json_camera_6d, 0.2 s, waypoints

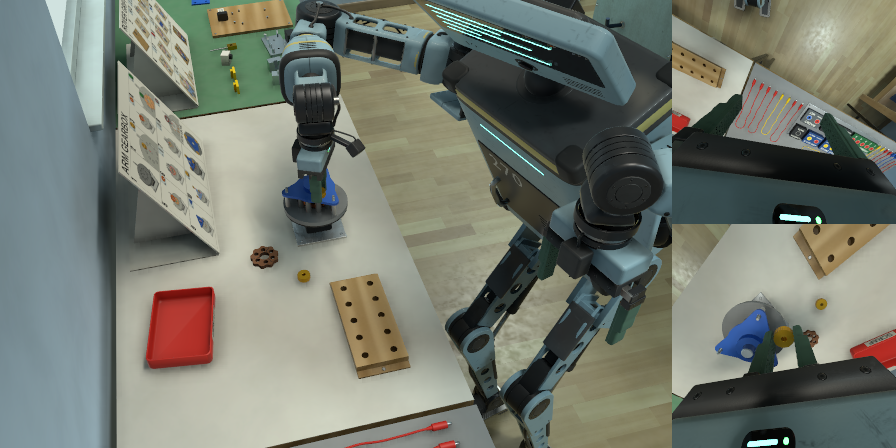R -34 -66 1389, 3 73 68, -23 67 -71, 26. L 303 95 863, 3 72 69, 49 59 -64, 110. Base. Camera 1894, -4 -72 -69
{"right": {"position": [-0.034, -0.066, 1.389], "rotation": [0.973, 0.134, -0.187, -0.228, 0.668, -0.708], "gripper": 0.026}, "left": {"position": [0.303, 0.095, 0.863], "rotation": [0.871, -0.360, 0.336, 0.491, 0.589, -0.642], "gripper": 0.110}, "base": [0.000, 0.000, 0.000]}

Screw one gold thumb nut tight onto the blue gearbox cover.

{"right": {"position": [-0.013, -0.091, 1.397], "rotation": [0.972, 0.133, -0.195, -0.233, 0.673, -0.702], "gripper": 0.000}, "left": {"position": [0.304, 0.094, 0.862], "rotation": [0.871, -0.359, 0.335, 0.490, 0.588, -0.644], "gripper": 0.110}, "base": [0.000, 0.000, 0.000]}
